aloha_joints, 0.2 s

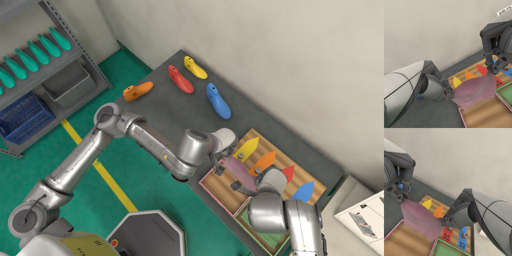R joints 100 78 -81 97 -92 64 -126, 650 -242 265, 2 17 -98, 100 -9 0, 0, tips 17 43 136, 19 56 136, 7 49 68, -11 47 60. L joints 91 28 -59 99 61 -90 84, 661 -109 264, -2 -17 -99, -100 9 0, 0, tips 17 -43 135, 18 -56 136, 7 -48 68, -11 -47 60. Torso joints 600. Base. Camera 446 -186 978, 26 31 -91, 64 -76 -7
[1.595, 0.481, -1.026, 1.726, 1.057, -1.574, 1.469, 0.00, 0.017, -0.043, 0.135, 0.018, -0.056, 0.136, 0.007, -0.048, 0.068, -0.011, -0.047, 0.060, 1.752, 1.354, -1.422, 1.702, -1.597, 1.116, -2.198, 0.00, 0.017, 0.043, 0.136, 0.019, 0.056, 0.136, 0.007, 0.049, 0.068, -0.011, 0.047, 0.060, 0.600, 0.000, 0.000, 0.000]

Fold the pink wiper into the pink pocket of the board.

[1.587, 0.485, -1.028, 1.733, 1.051, -1.571, 1.471, 0.00, 0.020, -0.067, 0.126, 0.022, -0.033, 0.126, 0.007, -0.048, 0.068, -0.011, -0.047, 0.060, 1.747, 1.350, -1.424, 1.707, -1.605, 1.111, -2.189, 0.00, 0.020, 0.068, 0.126, 0.021, 0.033, 0.126, 0.007, 0.049, 0.067, -0.011, 0.047, 0.060, 0.600, 0.000, 0.000, 0.000]
